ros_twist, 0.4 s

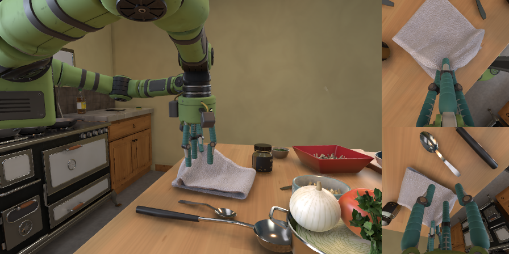R 411 -259 111, 6 7 -100, -97 -25 -7, 46. L 508 -108 86, -5 -50 -87, -93 -31 22, 12. Camera 121 -745 271, 48 86 -15, 87 -49 0

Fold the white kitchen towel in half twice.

right_twist: {linear: {x: 0.000, y: 0.000, z: 0.000}, angular: {x: 0.00, y: 0.00, z: 0.00}}
right_gripper: {position: 0.046}
left_twist: {linear: {x: 0.009, y: -0.094, z: 0.073}, angular: {x: 0.00, y: 0.00, z: 0.00}}
left_gripper: {position: 0.006}
